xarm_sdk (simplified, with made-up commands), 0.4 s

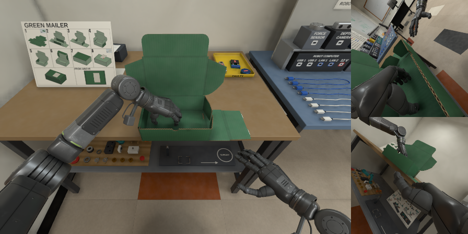R 384 -254 727, 49 31 -82, 69 43 57, 42, tips 97 70 64, 25 125 114, 5 128 119, -16 126 111, -32 105 101. L 571 39 798, 22 -3 -98, 1 100 -3, 64, tips 14 -7 124, 21 -86 126, 4 -86 125, -12 -86 122, -28 -88 109. Base. Head 0 37. Camera 159 -1 1263, 69 0 -72, 0 -100 0
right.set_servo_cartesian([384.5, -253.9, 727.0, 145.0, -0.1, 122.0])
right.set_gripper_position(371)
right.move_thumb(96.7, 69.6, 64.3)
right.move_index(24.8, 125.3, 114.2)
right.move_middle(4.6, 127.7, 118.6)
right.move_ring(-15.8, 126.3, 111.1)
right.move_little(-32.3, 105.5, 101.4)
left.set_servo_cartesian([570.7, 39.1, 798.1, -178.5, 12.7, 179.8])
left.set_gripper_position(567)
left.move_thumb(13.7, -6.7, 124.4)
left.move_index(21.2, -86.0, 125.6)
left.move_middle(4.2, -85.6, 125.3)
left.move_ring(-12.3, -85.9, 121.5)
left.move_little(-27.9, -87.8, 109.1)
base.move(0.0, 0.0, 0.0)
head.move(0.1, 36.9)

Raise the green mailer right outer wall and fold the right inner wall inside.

right.set_servo_cartesian([385.1, -253.9, 726.8, 145.1, -0.1, 122.0])
right.set_gripper_position(279)
right.move_thumb(54.6, 90.1, 68.1)
right.move_index(25.9, 132.6, 108.3)
right.move_middle(4.5, 144.4, 108.9)
right.move_ring(-17.5, 140.7, 101.5)
right.move_little(-34.7, 113.9, 95.2)
left.set_servo_cartesian([570.2, 39.7, 787.1, -178.1, 12.1, 180.0])
left.set_gripper_position(426)
left.move_thumb(15.7, -18.9, 124.4)
left.move_index(21.2, -81.2, 125.6)
left.move_middle(4.2, -82.5, 125.3)
left.move_ring(-12.3, -86.0, 121.5)
base.move(0.1, -0.1, 0.0)
